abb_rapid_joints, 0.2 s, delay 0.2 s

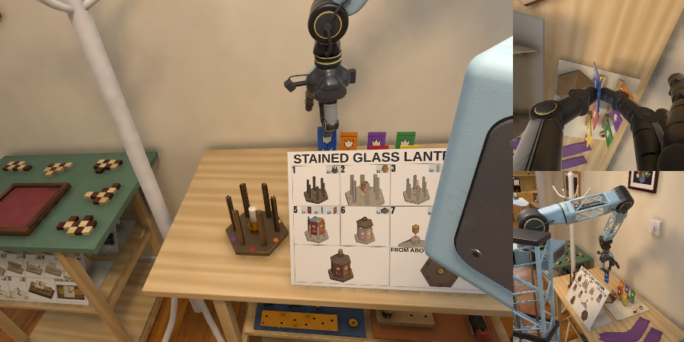R joints 51 75 40 98 93 -38 -103, 699 -263 214, 8 -6 -99, 82 -57 10, 0, tips 0 -12 175, 30 105 172, 0 9 177, -30 105 172. Torso joints 884. Camera 143 308 680, 69 -42 -60, -59 -79 -13
MoveAbsJ [50.9,74.8,39.9,98.3,93.2,-38.1,-103.2], vmax, fine, tool0;
g_MoveTo 0.0;
Set_thumb [0.0,-12.2,174.9];
Set_index [30.3,104.9,171.5];
Set_middle [0.0,9.2,177.0];
Set_ring [-30.3,104.5,171.7];
Set_torso [884.5];

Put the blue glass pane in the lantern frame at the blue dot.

MoveAbsJ [45.9,73.5,43.6,102.1,92.2,-40.1,-111.7], vmax, fine, tool0;
g_MoveTo 0.5;
Set_thumb [0.0,-2.6,170.7];
Set_index [30.3,98.3,175.2];
Set_middle [0.0,-5.7,170.0];
Set_ring [-30.3,95.8,175.5];
